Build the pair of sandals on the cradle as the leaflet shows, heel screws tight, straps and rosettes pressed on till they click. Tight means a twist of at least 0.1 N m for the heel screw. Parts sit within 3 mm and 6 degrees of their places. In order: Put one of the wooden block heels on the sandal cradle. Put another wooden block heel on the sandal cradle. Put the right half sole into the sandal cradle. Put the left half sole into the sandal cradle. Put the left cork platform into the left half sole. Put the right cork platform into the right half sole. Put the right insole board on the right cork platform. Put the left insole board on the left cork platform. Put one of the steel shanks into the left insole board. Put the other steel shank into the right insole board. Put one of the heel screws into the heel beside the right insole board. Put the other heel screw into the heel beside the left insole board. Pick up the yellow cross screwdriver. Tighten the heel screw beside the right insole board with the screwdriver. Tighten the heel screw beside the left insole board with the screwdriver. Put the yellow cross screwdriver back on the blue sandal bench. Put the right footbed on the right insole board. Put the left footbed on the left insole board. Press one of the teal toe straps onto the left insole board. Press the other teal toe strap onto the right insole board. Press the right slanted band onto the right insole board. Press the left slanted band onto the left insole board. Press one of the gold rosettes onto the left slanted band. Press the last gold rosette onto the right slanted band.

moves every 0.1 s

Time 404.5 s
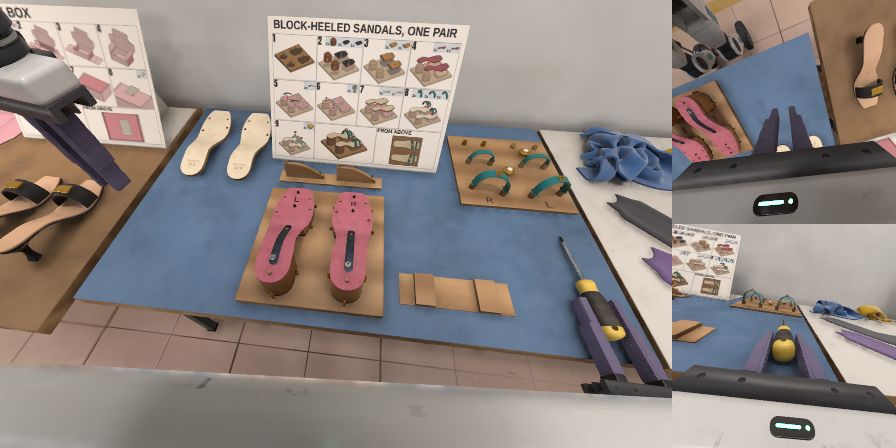C555 R615616293510504599600501490051e595568165 L415578321499600500404499528019e374521263 E503555

R500500500
hold
hold
R500492502 L502502503501500500540
R500482505e494499497 L504504507501499500540
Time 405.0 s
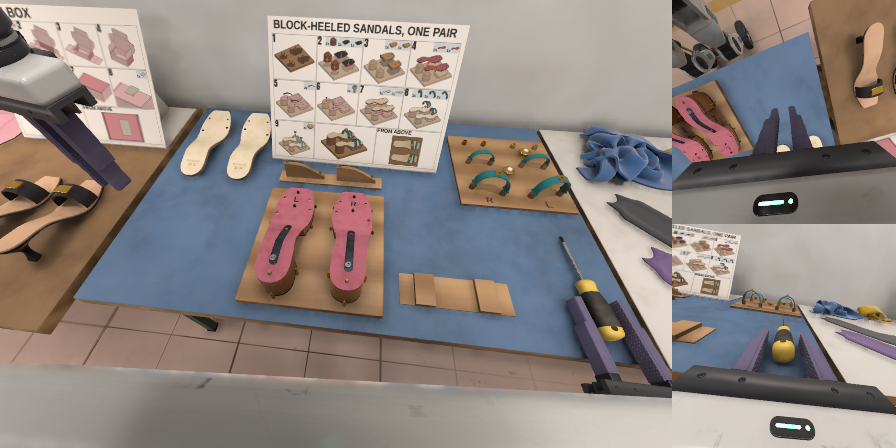C555 R615614294510504599600501490056e595568165 L416578322499600501404499528019e374522263 E503555

R501474512 L506505512501499500540
R502470520 L507507515502498499540
R500469529e515504510 L509508518503498499523
R497470536501498500500 L510509519504498499500
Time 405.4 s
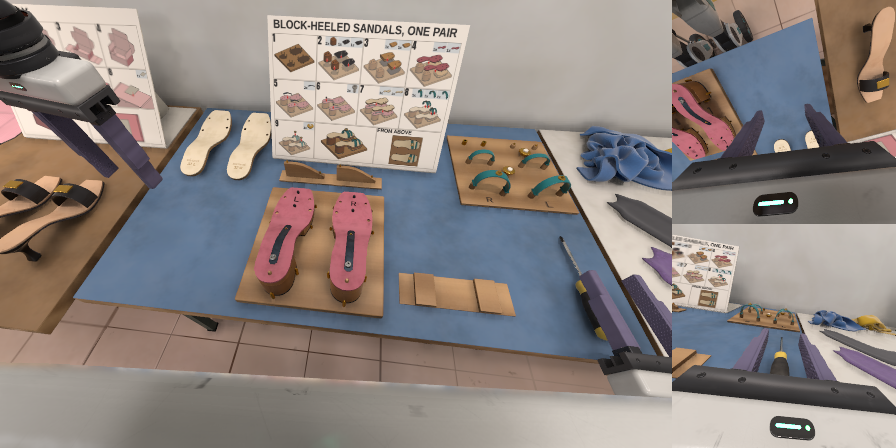C555 R615602302510504599600501490056e597568166 L419581328500600503403499525076e376521267 E503555

R491475541500494500500 L510509520504498499500
R485480543500490500500 L510510520503498500500
R480484544500488500500 L510509520503498500500
R478488545499487500500 L510509520503498499500
